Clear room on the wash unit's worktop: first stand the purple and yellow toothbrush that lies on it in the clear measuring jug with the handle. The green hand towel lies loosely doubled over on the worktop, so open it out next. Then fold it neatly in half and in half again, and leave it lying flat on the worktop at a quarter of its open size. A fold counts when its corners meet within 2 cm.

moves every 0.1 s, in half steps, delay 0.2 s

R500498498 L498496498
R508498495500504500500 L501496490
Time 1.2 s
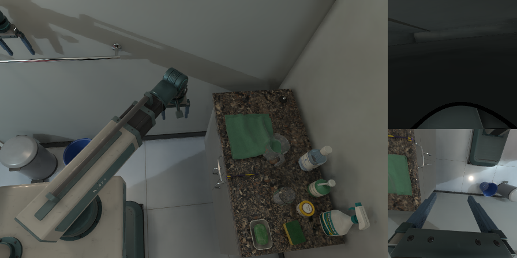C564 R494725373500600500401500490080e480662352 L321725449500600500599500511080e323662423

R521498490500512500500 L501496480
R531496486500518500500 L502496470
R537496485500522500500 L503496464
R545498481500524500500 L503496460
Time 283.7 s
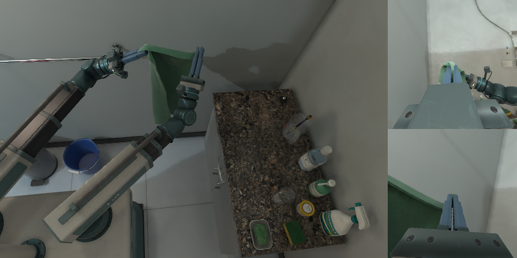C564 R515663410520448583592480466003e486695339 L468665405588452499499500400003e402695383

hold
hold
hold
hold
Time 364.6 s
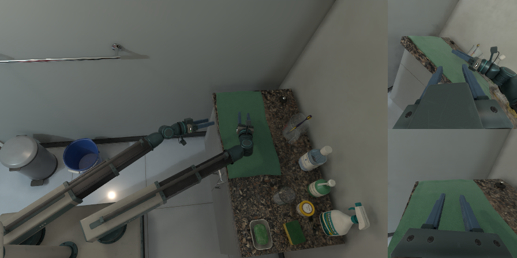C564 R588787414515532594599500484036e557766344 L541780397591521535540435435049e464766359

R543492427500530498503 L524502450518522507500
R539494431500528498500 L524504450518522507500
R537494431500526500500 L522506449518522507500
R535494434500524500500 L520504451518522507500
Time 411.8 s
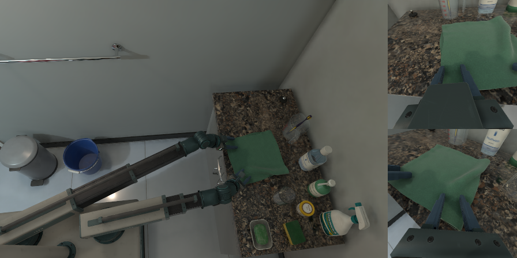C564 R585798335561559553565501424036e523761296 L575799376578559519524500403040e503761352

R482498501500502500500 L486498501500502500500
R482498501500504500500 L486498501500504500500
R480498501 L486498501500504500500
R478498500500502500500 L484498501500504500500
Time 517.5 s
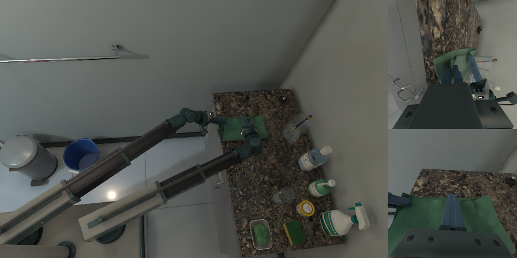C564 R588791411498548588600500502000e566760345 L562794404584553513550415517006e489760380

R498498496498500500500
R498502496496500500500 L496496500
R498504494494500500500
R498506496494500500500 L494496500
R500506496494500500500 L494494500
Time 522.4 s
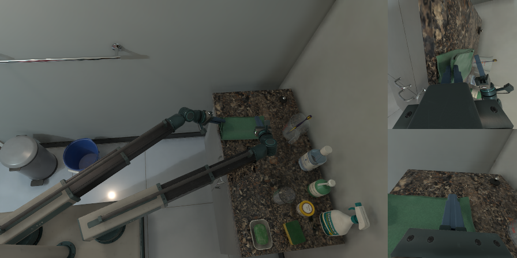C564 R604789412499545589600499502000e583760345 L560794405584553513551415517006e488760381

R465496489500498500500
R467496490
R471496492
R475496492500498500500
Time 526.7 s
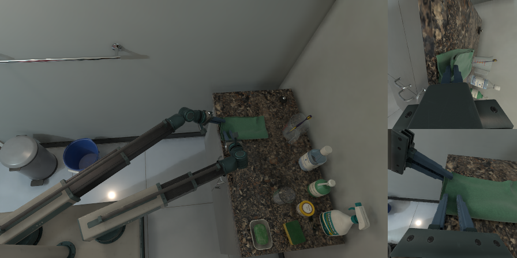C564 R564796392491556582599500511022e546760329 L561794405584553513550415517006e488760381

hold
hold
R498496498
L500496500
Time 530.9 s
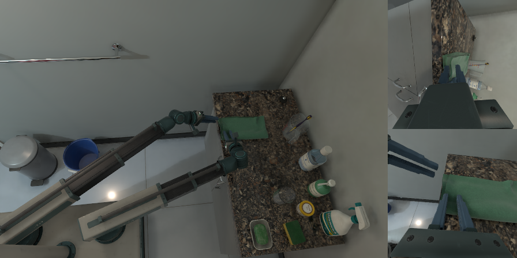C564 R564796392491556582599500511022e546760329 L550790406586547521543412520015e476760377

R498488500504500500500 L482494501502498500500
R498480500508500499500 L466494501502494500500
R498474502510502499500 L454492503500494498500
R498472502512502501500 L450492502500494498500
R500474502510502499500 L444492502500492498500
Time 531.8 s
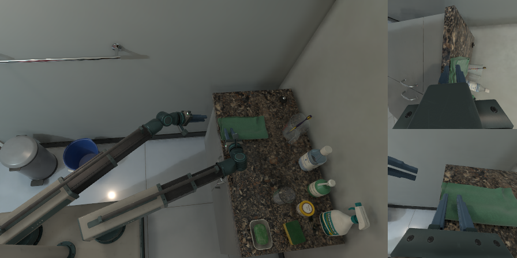C564 R565790393495546589600497508022e545760327 L532789408584545529540411523015e462760373

R518482521505516464500 L414496502500486500500
R524484526499518456500 L406496503500486500500
R528486530494522447493 L402496501500484500500
R528488530484526441500 L398496500500484500500
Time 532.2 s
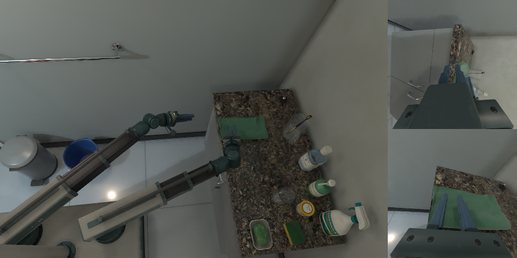C564 R568787397514542590597475497025e538760329 L515789409581545537537411527015e448760369

R528488528478528440491 L398496500500484500500
R522490526474526448500 L410498499500486500500
R516492521473522456500 L426498497500488502500
R513492519473520462500 L434498497500490502500
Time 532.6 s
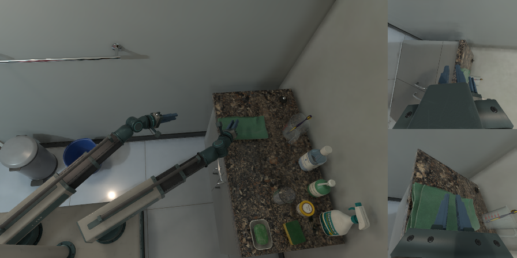C564 R575786404548540578575436487016e525760339 L492789409576545546534411531015e429760362

R511494517472518468500 L438496495500490500500
R509496515470518472500 L442496494500492500500
R511496513468518474497 L442496494500492500500
R511498513464520475507 L440496494500492500500
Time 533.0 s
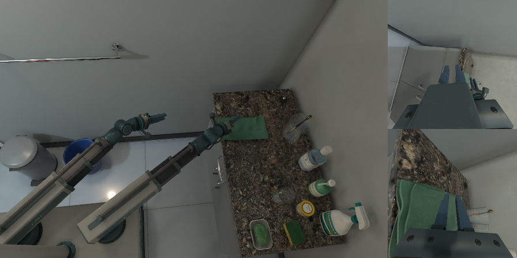C564 R578785409568539562554416494016e517760352 L478789409573545552531411534015e418760357

R511496513460520475500 L440496492500494500500
R509494513454522477500 L440498492500494502500
R509494511445524478497 L438498491500492502500
R507494511441526482500 L446496492500494500500
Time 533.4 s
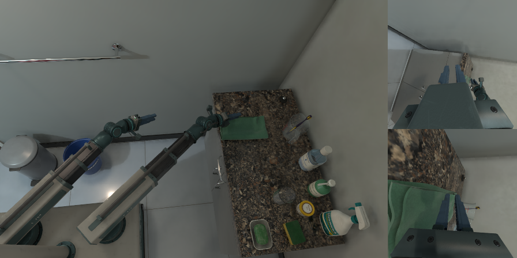C564 R580785412583539539537408513013e512760367 L465789408570545555530411535015e408760353

R503494508441526488500 L458496495500496500500
R500496504442524494500 L474498496
R498498502446522500496 L486496497
R496500502451520506500 L490496497
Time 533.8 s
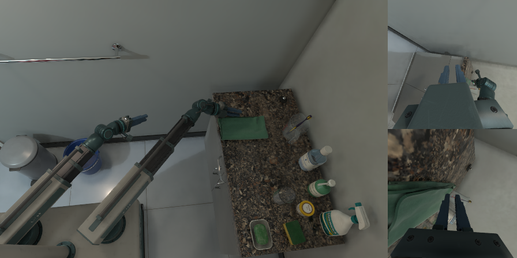C564 R582785415592539505532418546009e509760388 L455789406568545558528411536015e399760349

R496502500455518511500 L492496499
R492504497457518515500 L492496497
R490504497461516517500
R490504499467514518500 L494496498
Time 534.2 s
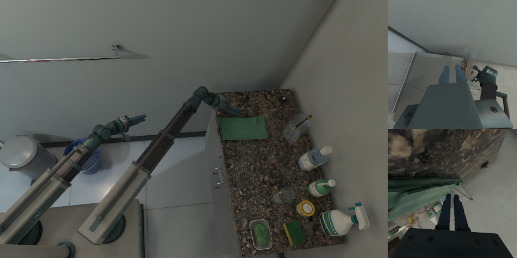C564 R581786415588541477545441568007e511760406 L453789406568545558528411537015e397760349

R490506499470514520493
R490506497475512518500 L496496496
R488504497479510518500
R486504497481510519500 L496496498
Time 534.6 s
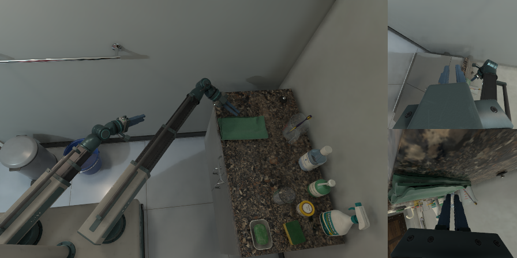C564 R579788415579544457559467574007e516760419 L453789406567545558528411536015e396760349

R488504497483508517500
R492500497489506511500
hold
R498496498
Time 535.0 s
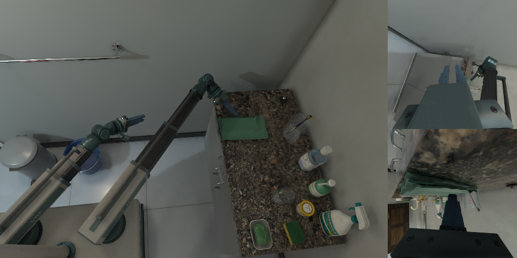C564 R577790415570547446566486573000e519760427 L452789406567545558528411536015e396760349

hold
hold
R498496498500500500500
hold
L500498498
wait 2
R500494498
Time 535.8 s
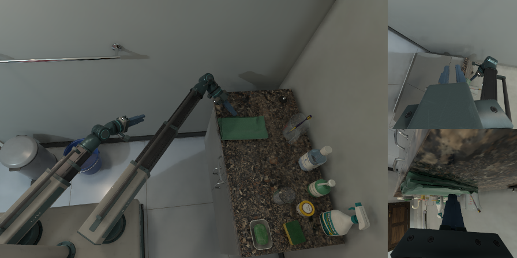C564 R577790415569547445567487573000e520760428 L452789406567546558528411537015e396760349

R510494497500494500500
R520492497498490500500 L498496498
R528492496496486502500
R534492497496484502500
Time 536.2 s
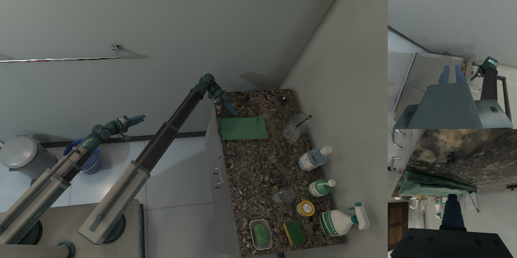C564 R578790415571547447565487575000e521760427 L453789406567546558529411537015e396760349

R538492495496482500500
R542492495496480502500
R546492495496480502500
R550494496496478502500
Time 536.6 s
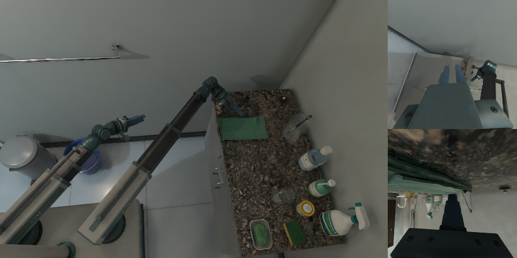C564 R587790414576546454555490583000e524760423 L452789406567546558528411537015e396760349

R557494494496476502500
R563494495494474502500
R565496495494474504500
R560496496496476504500
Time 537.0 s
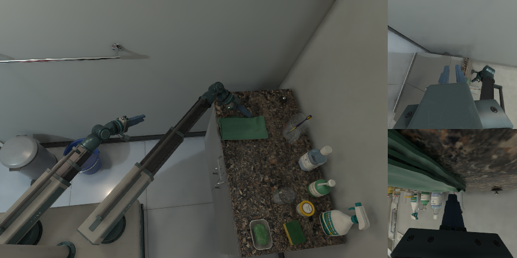C564 R599789414583545466540495591000e531760416 L452789406567546558528411537015e396760349

R548496496498482502500
R538498497498486502500
R526502498500492504500
R518506499502496506500
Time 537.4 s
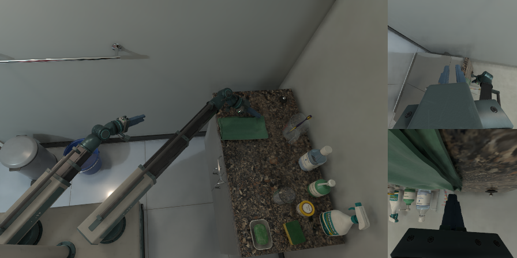C564 R611790413586546478526499597000e540760408 L452789406567546558528411537015e396760349

R508508499502498506500
R502508498501498508500
R498508498503500508500
R498508498502500506500
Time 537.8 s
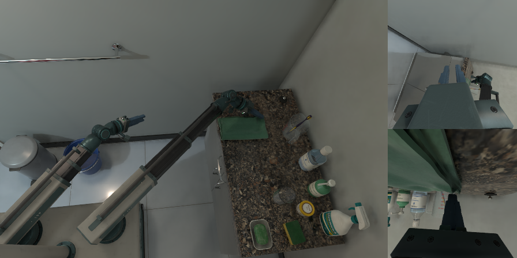C564 R615792413585550481522499597000e545760406 L452789406567546558528411537015e396760349

R498506498502500506500
R498504498502500504500
hold
hold
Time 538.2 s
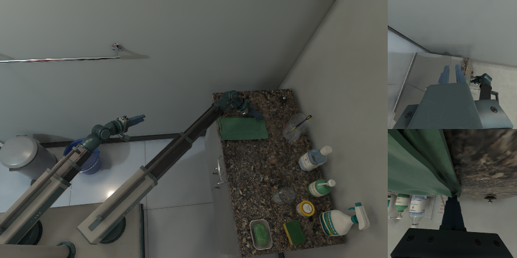C564 R615795413582554482522499597000e546760406 L452789406567546558528411537015e396760349

hold
R492496497
R488496497500502500500
R486496497
R484494497500502500500
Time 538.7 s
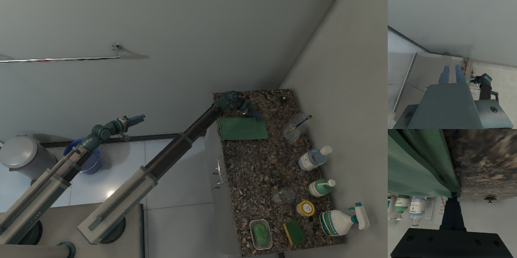C564 R614795413582555482522499597000e546760406 L452789406567546558528411537015e396760349

R482494495500504500500
R482496495500504500500
R482496497500504500500
R480494497500504500500
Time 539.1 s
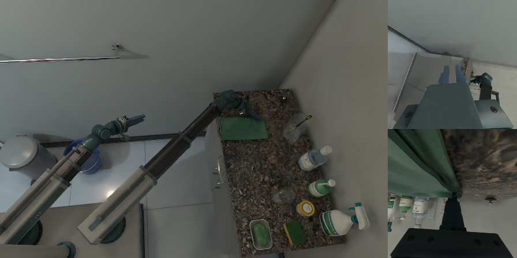C564 R611795413581555480525499597000e544760406 L452789406567546558528411537015e396760349

R478494496500504500500
R476496496502506500500
R476496496502506500500
R474496494500506500500
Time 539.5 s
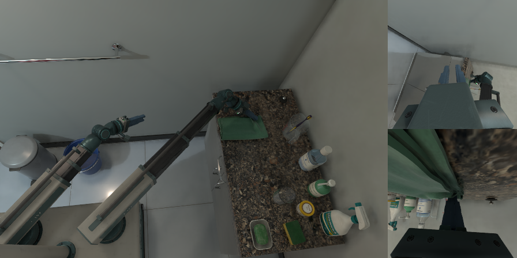C564 R607795412581555477528499596000e540760407 L452789406567546558528411537015e396760349

R474494494500506500500
R476494494500508500500
R474496494500508500500
R474496496500508500500
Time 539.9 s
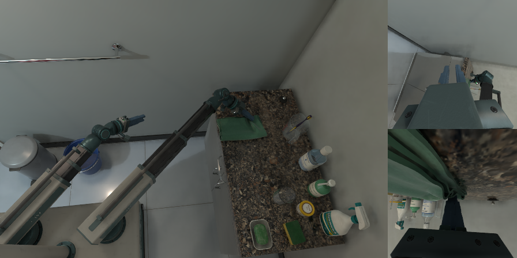C564 R602795412579555474532499595000e536760408 L452789406567546558528411537015e396760349

R474496496500508500500
R476496496500508500500
R476496496500508500500
R476496494500506500500
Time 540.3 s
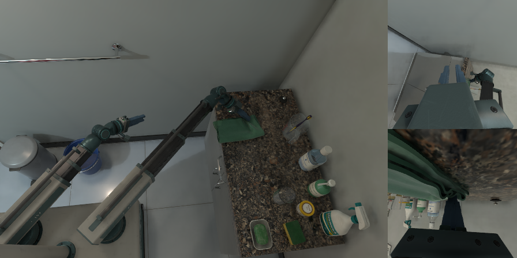C564 R596795411578555469538499592000e533760410 L452789406567546558528411537015e396760349

R478496496500506500500
R478496496500506500500
R480496497500506500500
R482494495500506500500
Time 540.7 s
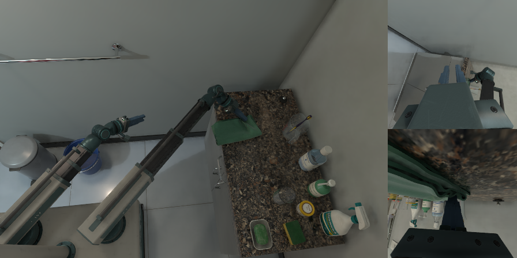C564 R592795411576555465543499590000e529760412 L452789406567546558528411537015e396760349

R484496497500506500500
R484496497500506500500
R484496497
R486496497500502500500
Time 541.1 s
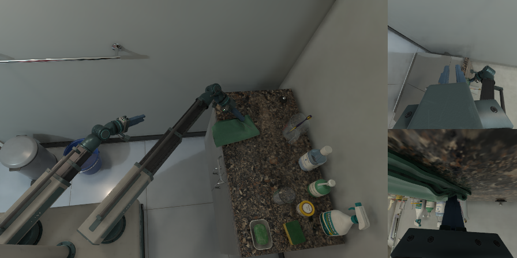C564 R588795410574555462547499589000e527760413 L452789406567546558528411537015e396760349

R492496497500502500500
hold
hold
hold
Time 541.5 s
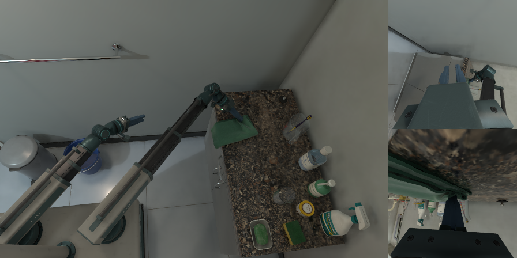C564 R586795410573555460548499588000e525760414 L452789406567546558528411537015e396760349

hold
R500494498
R504494498
R508496497500498500500
